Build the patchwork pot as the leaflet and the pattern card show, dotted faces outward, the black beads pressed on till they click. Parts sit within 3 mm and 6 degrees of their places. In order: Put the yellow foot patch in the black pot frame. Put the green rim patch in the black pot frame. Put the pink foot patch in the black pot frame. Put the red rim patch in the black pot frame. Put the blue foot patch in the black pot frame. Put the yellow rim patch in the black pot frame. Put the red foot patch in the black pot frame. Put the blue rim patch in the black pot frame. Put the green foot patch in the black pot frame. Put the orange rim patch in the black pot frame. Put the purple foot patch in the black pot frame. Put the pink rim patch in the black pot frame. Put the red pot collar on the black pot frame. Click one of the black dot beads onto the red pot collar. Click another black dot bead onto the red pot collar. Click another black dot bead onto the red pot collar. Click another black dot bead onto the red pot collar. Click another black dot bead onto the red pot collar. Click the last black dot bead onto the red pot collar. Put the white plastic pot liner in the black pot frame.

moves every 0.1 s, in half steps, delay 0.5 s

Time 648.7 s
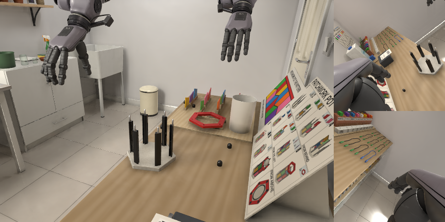C523 R435542402500600500462500407096t515488623i526605624m505606625r484606622l460602603e440470504 L555529436500600500538500593096t515512623i526395624m505394625r484394622l460398603e602463528

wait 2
Lr501511501l500502501
Lr504542494l505524507
Lr505563467l511553495
Lr503550447l512560467
Lr501522457l507538454
Lr500504479l501510466
Lr500501493l499498485
Lr500500495l500499494
Ll500500496 B496498500
B486494500
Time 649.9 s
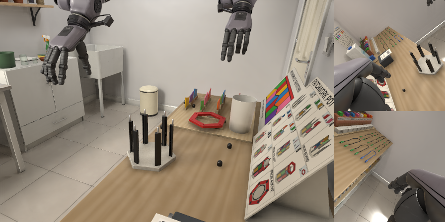C523 R435542402500600500462500407096t515488623i526605624m505606625r484606622l460602603e440470504 L555529436500600500538500593096t515512623i526395624m505394625r489460580l473460586e602463528

B473488500
B460482501
B452478501
B446476501
B447477501
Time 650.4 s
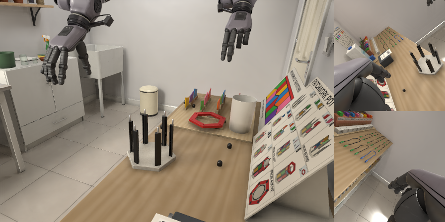C523 R435542403500600500462500407096t515488623i526605624m505606625r484606622l460602603e440470506 L555529437500600500538500593096t515512623i526395624m505394625r489460566l473462560e602463531

B452479501
B459482501
B470486500
B482491500
hold
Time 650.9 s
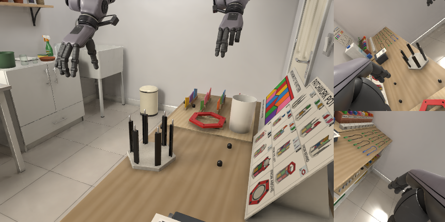C523 R435542430500600500462500407096t515488623i526605624m505606625r484606622l460602603e439470534 L554529464500600500538500593096t515512623i526395624m505394625r489460566l473462559e601463560

hold
hold
hold
hold
hold
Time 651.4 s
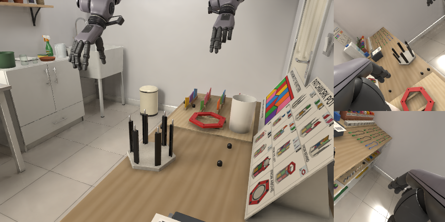C523 R434542449500600500462500407096t515488623i526605624m505606625r484606622l460602603e439470550 L554530483500600500538500593096t515512623i526395624m505394625r489460566l473462559e600463575

R500502500 L500502500
R500514500e500514500 L500514500e500514500
R500530500e500532500 L500532500e500532500
R500546502e498540498 L500544500e498544502
R500552500e496538494 L500550500e492548503
R498550500e496538496 L500550500e492548503
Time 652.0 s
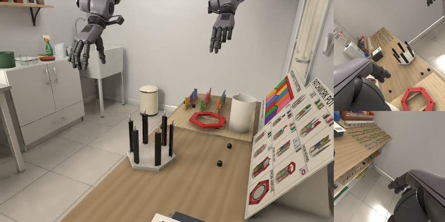C523 R434542448500600500462500407096t515488623i526605624m505606625r484606622l460602603e439470549 L554529482500600500538500593096t515512623i526395624m505394625r489460566l473462559e600463575

R500540500e500540500 L500542502e498542502
R502536500e502540502 L500536500e502536500
R502528500e504544506 L500528500e512530495
Re504530506 Le512516495
hold
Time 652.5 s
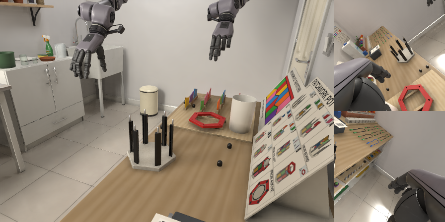C523 R435551448500600500462500407096t515488623i526605624m505606625r484606622l460602603e438477549 L554539482500600500537500593096t515512623i526395624m505394625r489460566l473462559e599472575

hold
hold
hold
hold
R498502500
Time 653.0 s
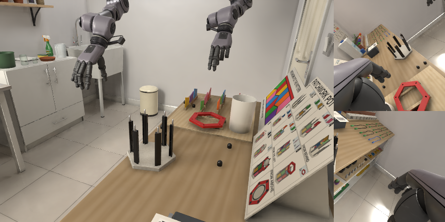C523 R435560448500600500462500407096t515488623i526605624m505606625r484606622l460602603e439487550 L554547483500600500537500593096t515512623i526395624m505394625r489460566l473462559e600480575

R496504502500502500500
R492508505500506502500
R490512505500508502500
R489514507500510502500
R483516510502512504500
R479520514503514506500
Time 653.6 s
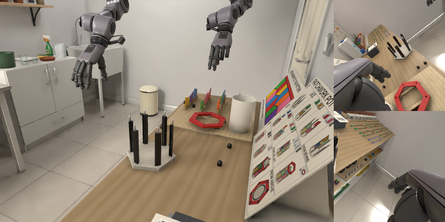C523 R434559448500600500463500407096t515488623i526605624m505606625r484606622l460602603e439487550 L554547483500600500538500593096t515512623i526395624m505394625r489460566l473462559e600480575

R475520512499516506500
R471522517499516506500
R467524519499518508500
R465524517497520508500
R463524517495522510500
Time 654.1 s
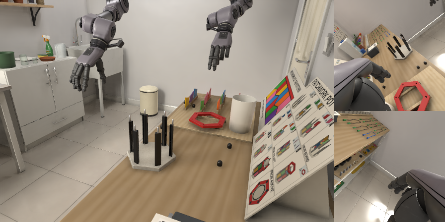C523 R431563450498600501454500411096t515488623i526605624m505606625r484606622l460602603e438487549 L554547483500600500538500593096t515512623i526395624m505394625r489460566l473462559e600480575

R460522520493522511500
R458520520489522513500
R456518520487522513500
R453516518485522513500
R449512518483520513500
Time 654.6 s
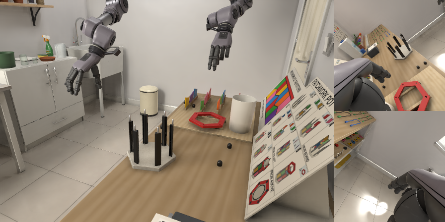C523 R422569454491600499439494421096t515488623i526605624m505606625r484606622l460602603e437487550 L554547483500600500538500593096t515512623i526395624m505394625r489460566l473462559e600480575

R449506516479518514500
R453504516477514514500
R453500514475512514500
R455494510473510512500
R458490508469506511500
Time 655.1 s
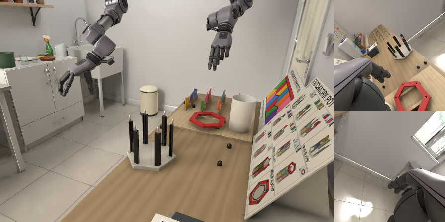C523 R410574459480598492427480435096t515488623i526605624m505606625r484606622l460602603e437487550 L554547483500600500538500593096t515512623i526395624m505394625r489460566l473462559e600480575

R464486503469502509500
R468484503467498509500
R476480498466494507500
R480476496464488505500
R484474497466484503500
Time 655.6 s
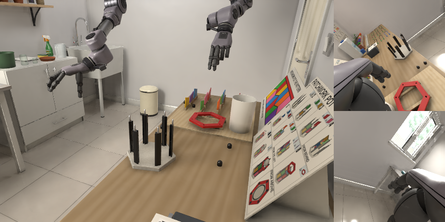C523 R396574462467591474423458452096t515488623i526605624m505606625r484606622l460602603e435488550 L554547483500600500538500593096t515512623i526395624m505394625r489460566l473462559e600480575

R488470495468478505500
R494468497470474507500
R500464498473472508500
R508460501475468510500
R518456500475464514500
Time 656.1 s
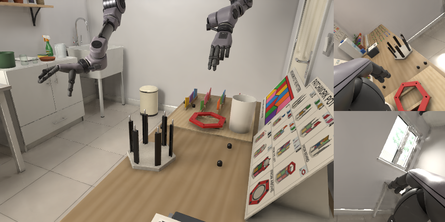C523 R388569461463576446428440465096t515488623i526605624m505606625r484606622l460602603e434488550 L554547482500600500538500593096t515512623i526395624m505394625r489460566l473462559e600480575

R530454501477464514500
R542450500479460514500
R557450507481456514500
R567452508483454510500
R577456511487452507500
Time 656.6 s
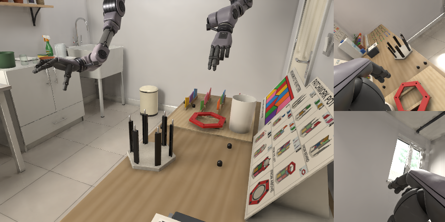C523 R388559459477557421441427465096t515488623i526605624m505606625r484606622l460602603e433492556 L554547482500600500538500593096t515512623i526395624m505394625r489460566l473462559e600480575

R584462519493452507500
R588468525497452506500
R591476530500452504500
R589486534506454505500
R586496543511456507500
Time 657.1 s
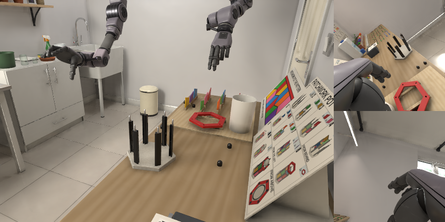C523 R404545459508540409468414460096t515488623i526605624m505606625r484606622l460602603e434499569 L554547483500600500538500593096t515512623i526395624m505394625r489460566l473462559e600480575

R582504547515458507500
R577510550519462506500
R569518550523466508500
R561522553525470510500
R553526554525474510500
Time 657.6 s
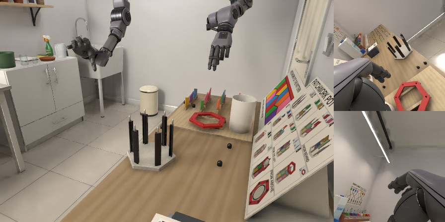C523 R428539466541542419490414450096t515488623i526605624m505606625r484606622l460602603e436503578 L554547482500600500538500593096t515512623i526395624m505394625r489460566l473462559e600480575

R547528552525478510500
R541532553527480512500
R532532549527484512500
R524530546525488512500
R520528544525490512500
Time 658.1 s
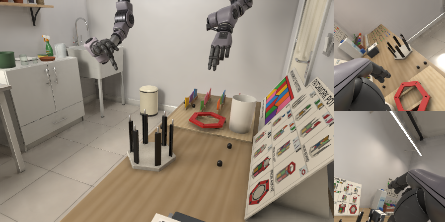C523 R448544481559560446516426435096t515488623i526605624m505606625r484606622l460602603e439505589 L554547483500600500538500593096t515512623i526395624m505394625r489460566l473462559e600480575

R516528541523492510500
R511526537519496510500
R507524536519496510500
R505520530517498509500
R502516522513498509500
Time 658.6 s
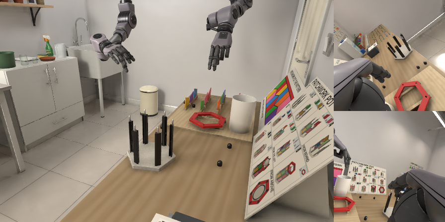C523 R459553495558577473535447423096t515488623i526605624m505606625r484606622l460602603e441506597 L554547483500600500538500593096t515512623i526395624m505394625r489460566l473462559e600480575

R502514522513498507500
R502512518510500505500
R499508512506500503500
R501504506504500504500
R500502502
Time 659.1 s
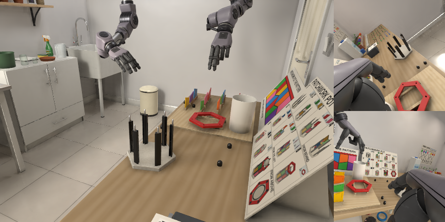C523 R461560506551586491542466416096t515488623i526605624m505606625r484606622l460602603e443506602 L554547483500600500538500593096t515512623i526395624m505394625r489460566l473462559e600480575

R500500500500500500500
R500500500
hold
R500500500
hold
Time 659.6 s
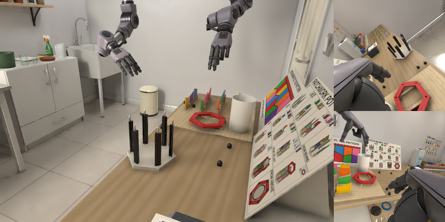C523 R461563511546589499544476414096t515488623i526605624m505606625r484606622l460602603e443506604 L554547483500600500538500593096t515512623i526395624m505394625r489460566l473462559e600480575

L500500500500502500500t500498501i500502501m500502500
L496504502500506500500t500495501i499505501m500506500
L490508505500512500500t500492501i499508501m500509500
L485510507500522500500t500490501i499509500m500510500
L483514508500528500500t500490500i499510500m500510500
L481518510500532500500t500489500i499510500m500511500
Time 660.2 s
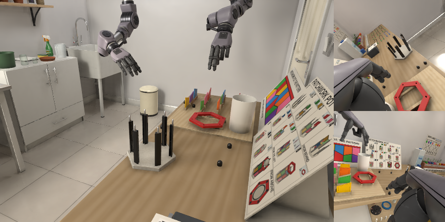C523 R461563511546589499544476414096t515488623i526605624m505606625r484606622l460602603e443506604 L554547483500600500538500593096t515512623i526395624m505394625r489460566l473462559e600480575

L477520512500534500500t500489500i499510500m500511500
L477520512500536500500t500489500i499510500m500511500
L479518512500536500500t500489500i499511500m500511500
L479520512502536500500t500489500i499511500m500511500
L479520510502536502500t500490500i499507500m500510500
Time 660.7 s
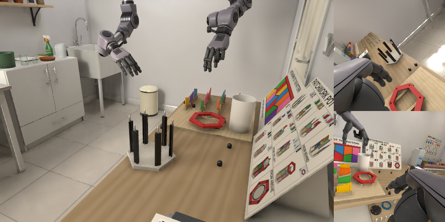C523 R462563511546589499544476414096t515488623i526605624m505606625r484606622l460602603e443506604 L550550484500600500554500584076t515499624i525408626m505408625r489460566l473462559e599481575

L477520510500536502500t500496500i500505500m500505500
L479520510500536500500t500497500i500504500m500503500
L479520512500536500500t500500499i500502500
L479518510500536500500t500492499i500505499m500505499r500500499l500500499
L479520510502536500500t500499500i500501500m500501500r500499500l500501500
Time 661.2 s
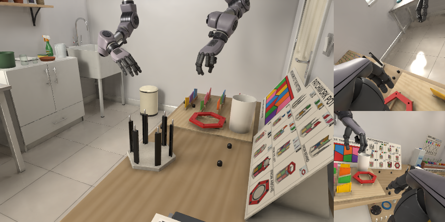C523 R462563511546589499544476414096t515488623i526605624m505606625r484606622l460602603e443506604 L544556487501600500579499561042t515482625i523425626m505425625r489460566l473462559e597484572

L477520510502536500500t500498500i500502500m500502500
L477520512500536500500t500502500i500499500m500498500r500500501l500500501
L477520512500536500500t500501500i500499500
L477520510500536500500
L479520510500536500500
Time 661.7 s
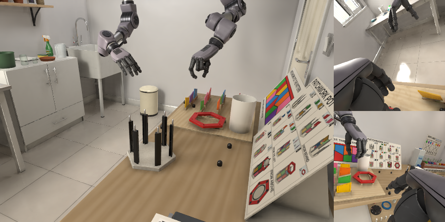C523 R462563511546589499544476414096t515488623i526605624m505606625r484606622l460602603e443506604 L538562491500600500596500527028t515474624i522432625m505432625r489460565l473462559e589491567

L477520512502536500500
L479518512502536500500
L479516510500532500500
L481514510500528500500
L485512509500522500500
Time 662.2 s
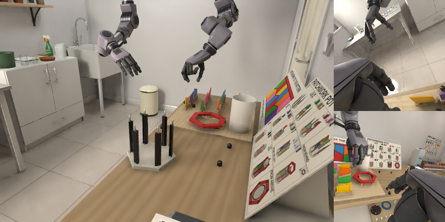C523 R462563511546589499544476414096t515488623i526605624m505606625r484606622l460602603e443506604 L532567493500600499600500496031t515476624i523430625m505430625r489460566l473462560e581496564

L490508505500516500500
hold
hold
hold
hold
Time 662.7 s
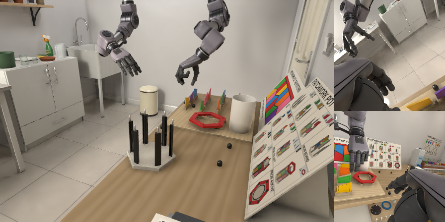C523 R461563511546589499544476414096t515488623i526605624m505606625r484606622l460602603e443506604 L526572496500600499594500465031t515476624i523430625m505430625r489460566l473462560e568502560

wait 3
L502506502
L503514506
L505522510502500498500
L505526512
L505530514
L507534515
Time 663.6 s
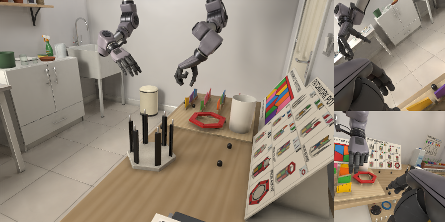C523 R461563511546589499544476414096t515488623i526605624m505606625r484606622l460602603e443506604 L525572497500600499592500462031t515476624i523430625m505430625r489460566l473462560e566502559

L507536515
L505534512
L503534510
L503534508
L502532504
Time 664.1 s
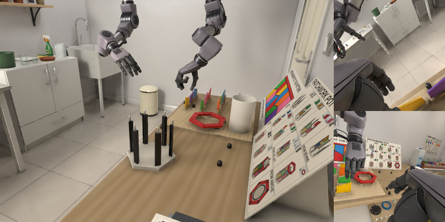C523 R461563511546589499544476414096t515488623i526605624m505606625r484606622l460602603e443506604 L527579500501600500592500462031t515476624i523430625m505430625r489460566l473462560e565503560

L502532502
L500524500
L500518500
hold
hold
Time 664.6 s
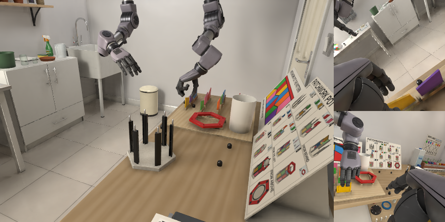C523 R461563511546589499544476414096t515488623i526605624m505606625r484606622l460602603e443506604 L528589503501600500592500462031t515476624i523430625m505430625r489460566l473462560e562504560

L500500500
hold
Lt500499500i500502500m500501500
Lt500496500i500505500m500504500
hold
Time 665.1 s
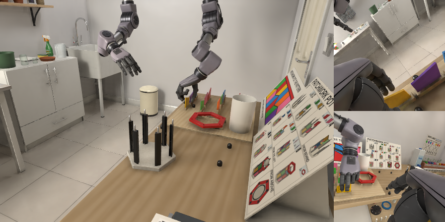C523 R461563511546589499544476414096t515488623i526605624m505606625r484606622l460602603e443506604 L528594503501600500592499462031t515476624i523430625m505430625r489460566l473462560e560504558

Lt500496500i499505500m500504500
Lt500497500i499505500m500504500
Lt500497501i499505500m500504501
Lt500497501i499506500m500504501
Lt500496500i499506500m500505500
Lt500494500i499506500m500506500
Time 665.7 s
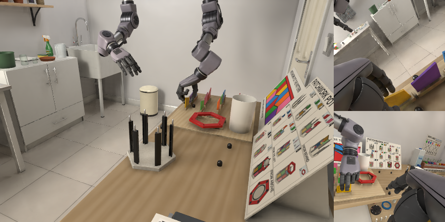C523 R461563511546589499544476414096t515488623i526605624m505606625r484606622l460602603e443506604 L528594503501600500592499462024t515473624i522435625m505434625r489460566l473462560e559504558

Lt500494500i499506500m500506500
Lt500495500i499505500m500506500
Lt500494499m500506499
Lt500496499i500504499m500502499
Lt501490496i499507497m500503497r500500498l500500498
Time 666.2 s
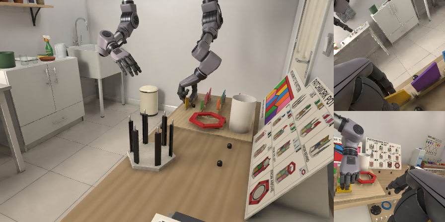C523 R461563511546589499544476414096t515488623i526605624m505606625r484606622l460602603e443506604 L528594503501600500592499462011t515468625i521443626m505440626r489460566l473462560e559504558

Lt502484494i499510496m500506496r500500497
Lt502482493m500507496r500500497l500500497
Li499511496r500500497
Lm500506497r500500497l500500498
Lt502484494r500500497l500500498
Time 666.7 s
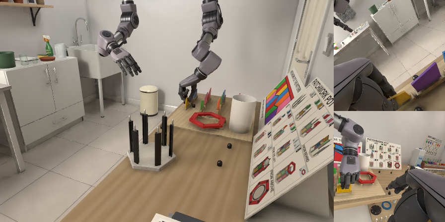C523 R461563511546589499544476414096t515488623i526605624m505606625r484606622l460602603e443506604 L528594503501600500592499462001t515463625i521448626m505447625r489460566l473462559e560504558

L500498500i499511495r500500497l500500498
L500490500
L500480500r500499497l500499498
L500466500
L500456500
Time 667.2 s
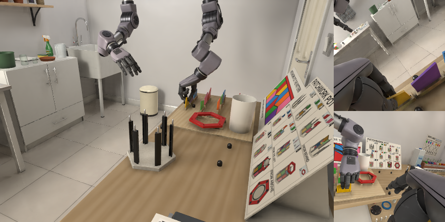C523 R461563511546589499544476414096t515488623i526605624m505606625r484606622l460602603e443506604 L528594503501600500592500462000t515462624i521448626m505447624r489460561l473462556e559504558

L500450500m500506498r500499499l500499498
L498446500500502500500
L496446502500508500500
L493444507502514500500r500499499l500499499
L489446511502516500500
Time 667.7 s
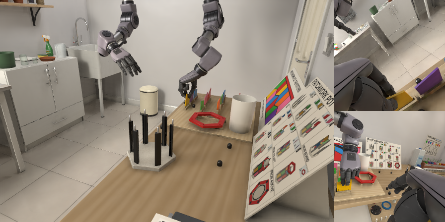C523 R461563511547589499544476414096t515488623i526605624m505606625r484606622l460602603e443506604 L528587503501600500592499462000t515462624i521448626m505447624r488459557l473461553e563504561

L485448511500516500500
L481448516500518500500
L479450518502518502500
L481456518502516502500
L483462515500514500500
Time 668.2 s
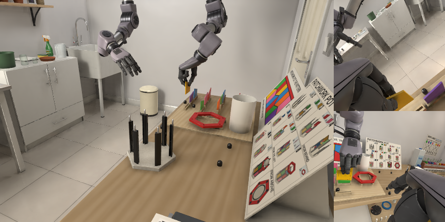C523 R461563511547589499544476414096t515488623i526605624m505606625r484606622l460602603e443506604 L527571504501600500589499454000t515462624i521448626m505447625r488457556l472460551e567502564

L485470513500512500500
L489478509502508500500
hold
L498496500
hold
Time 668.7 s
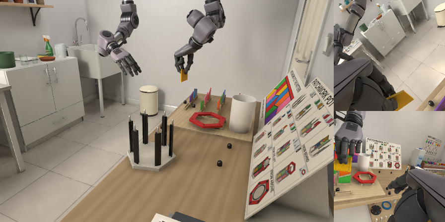C523 R462563511547589499544476414096t515488623i526605624m505606625r484606622l460602603e443506604 L522558508501600499581499441000t515462624i521448626m505448625r488457556l472460551e564503567

hold
hold
hold
B503500500
B509500500
B518500500
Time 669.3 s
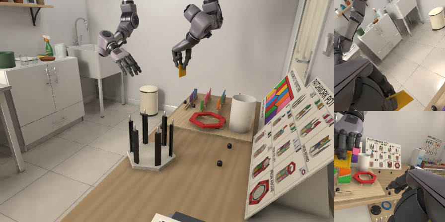C523 R461563511546589499544476414096t515488623i526605624m505606625r484606622l460602603e443506604 L520555510501600500578500438000t515462624i521448626m505448625r488457556l472460551e562504567

B527500500
B537500499
B545500499
B551500499
L500500500 B557500500
B562500500
B565500499
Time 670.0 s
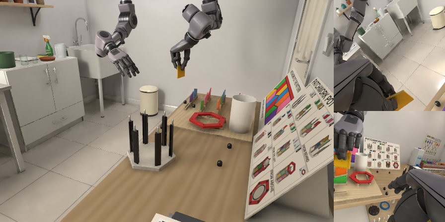C523 R459563504546589499544476414096t515488623i526605624m505606625r484606622l460602603e441506598 L518556503501600500578500438000t515462624i521448626m505448625r488457556l472460551e559504561

B568500499
B568500499
B569500499
B566500499
B563500500
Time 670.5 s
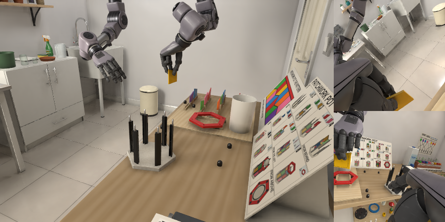C523 R448563478546589499544476414096t515488623i526605624m505606625r484606622l460602603e430506571 L507556477501600500578500438000t515462624i521448626m505448625r488457556l472460551e549504534

B558499500
B553499499
B548500499
B540500500
B532500500
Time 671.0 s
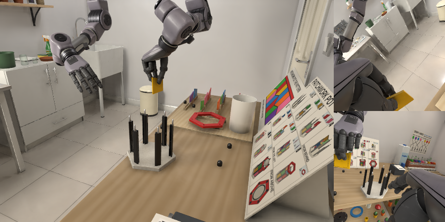C523 R433563443546589498544476413096t515488623i526605624m505606625r484606622l460602603e416506537 L492555441501600500578500438000t515462624i521448626m505448625r488457556l472460551e534504499

B523500500
B513500500
hold
hold
hold
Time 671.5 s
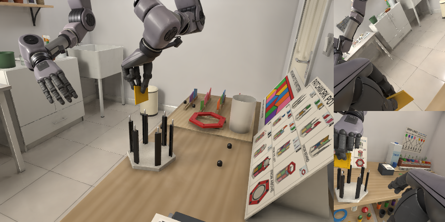C523 R421563415547589499544476413096t515488623i526605624m505606625r484606622l460602603e403506508 L480555414501600500578500437000t515462624i521448626m505448625r488457556l472460551e522504469

hold
hold
hold
hold
L500504498
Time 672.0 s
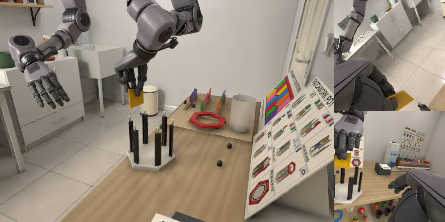C523 R420563411547589499544476413096t515488623i526605624m505606625r484606622l460602603e402506505 L478556410501600500578500437000t515462624i521448626m505448625r488457556l472460551e521504467

L502510496500500502500t503484494i499511495m500505497
L501512494500498504500
L501510494
L502510496500500502500
L502510496500500502500
L502510496500498502500
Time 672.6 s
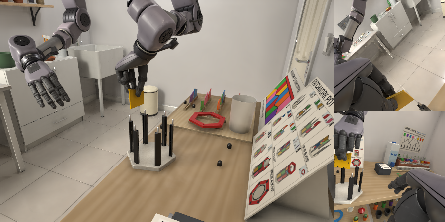C523 R419563411546589498543476413096t515488623i526605624m505606625r484606622l460602603e402506505 L478557409500600500578500437000t515462624i521448625m505448625r488457556l472460551e521504466

L500510498
L498508500
L498508500
L500510500
L500512500
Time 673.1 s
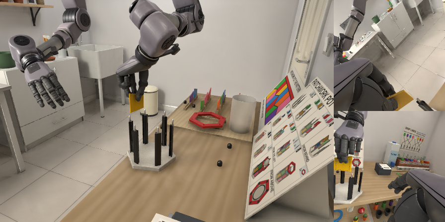C523 R420563411546589498543476413096t515488623i526605624m505606625r484606622l460602603e402506505 L479560408498600501579502438000t515462624i521448625m505447625r488457556l472460551e522503465

L500512500
L500512500
L502510500
L502508500
hold
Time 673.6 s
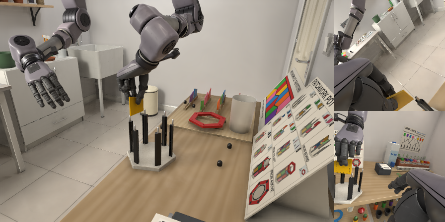C523 R420563411546589498543476413096t515488623i526605624m505606625r484606622l460602603e402506505 L478562408497600501579502439000t515462624i521448625m505447625r488457556l472460551e521504465

hold
hold
hold
L500500502
L500500504
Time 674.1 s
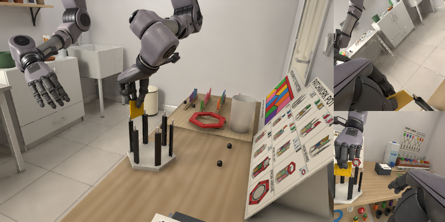C523 R419563411546589498543476413096t515488623i526605624m505606625r484606622l460602603e402506505 L479565408498600501579502439000t515462624i521448625m505447625r488457556l472460551e520504465

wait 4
L500502498500502500500
L500504496
L500506498
L500506500
L500508500
L500510500
